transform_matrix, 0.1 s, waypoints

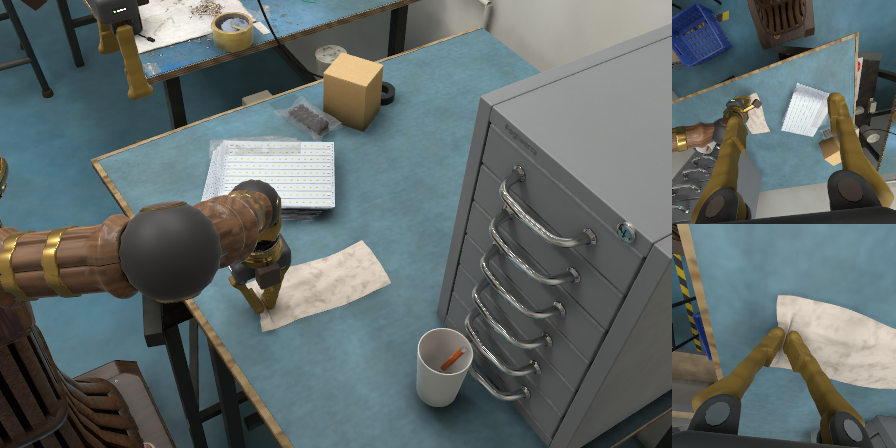R 443 -253 14, 0 0 -100, 100 -7 0, 2. L 359 -62 360, 0 0 -100, 0 100 0, 100. Camera 182 -884 918, 36 58 -73, 86 -51 2
right matrix: 0.066 0.998 -0.002 0.443 0.998 -0.066 -0.003 -0.253 -0.003 -0.002 -1.000 0.014; gripper: 0.002
left matrix: -1.000 -0.001 0.000 0.359 -0.001 1.000 0.003 -0.062 0.000 0.003 -1.000 0.360; gripper: 0.100

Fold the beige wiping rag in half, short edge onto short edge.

right matrix: 0.075 0.997 -0.002 0.464 0.997 -0.075 0.000 -0.254 -0.001 -0.002 -1.000 0.042; gripper: 0.000
left matrix: -1.000 -0.001 0.000 0.360 -0.001 1.000 0.002 -0.063 0.000 0.002 -1.000 0.361
